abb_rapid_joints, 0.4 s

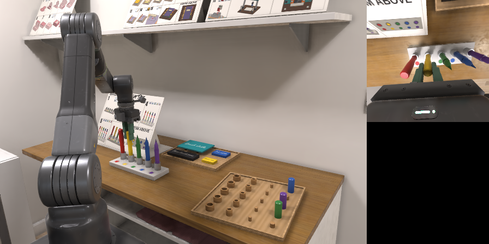R joints -43 45 71 0 64 42, 524 340 135, 0 0 -100, 1 -100 0, 20. Torso joints 480. Base. Camera -267 -615 529, 74 61 -27, 63 -78 -4
MoveAbsJ [-42.7,44.9,70.9,0.0,64.3,42.4], vmax, fine, tool0;
g_MoveTo 19.8;
Set_torso [480.1];
Set_base [0.0,0.0,0.0];

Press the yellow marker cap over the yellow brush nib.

MoveAbsJ [-42.7,45.2,71.4,0.1,63.5,42.4], vmax, fine, tool0;
g_MoveTo 0.0;
